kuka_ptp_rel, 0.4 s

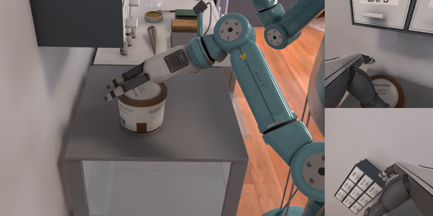R joints 20 24 44 126 -84 74 -119, 422 -321 1202, 24 96 12, 96 -25 7, 96, tips 15 -12 123, 21 106 124, 4 106 125. L joints 53 16 -46 111 6 -89 105, 590 49 1004, 44 -55 -70, -77 -63 1, 96, tips 9 16 121, 24 -125 114, 4 -140 114. Torso joints 288. Camera 569 727 1413, -3 -81 -58, -100 2 3

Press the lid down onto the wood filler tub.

L: GRIP(84.0)
L: SET_thumb({thumb_x 67.8, thumb_y -68.7, thumb_z -14.2})
L: SET_index({index_x 2.1, index_y -12.5, index_z -11.8})
L: SET_middle({middle_x 0.1, middle_y -7.3, middle_z -6.3})
